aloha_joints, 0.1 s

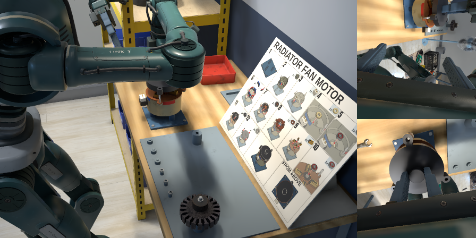R joints 86 11 -85 98 -93 94 -93, 396 30 151, 0 0 -100, -1 -100 0, 30. L joints 127 113 -132 134 -59 63 -173, 289 247 178, 19 -79 -59, -24 -62 75, 110. Torso joints 431. Base. Camera 139 -965 711, 24 78 -57, 96 -29 1
[2.223, 1.980, -2.296, 2.338, -1.038, 1.105, -3.013, 1.00, 1.503, 0.189, -1.489, 1.704, -1.629, 1.646, -1.620, 0.27, 0.431, 0.000, 0.000, 0.000]

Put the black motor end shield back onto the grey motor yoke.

[2.223, 1.980, -2.296, 2.337, -1.038, 1.105, -3.013, 1.00, 1.503, 0.184, -1.490, 1.699, -1.631, 1.645, -1.620, 0.10, 0.431, 0.000, 0.000, 0.000]
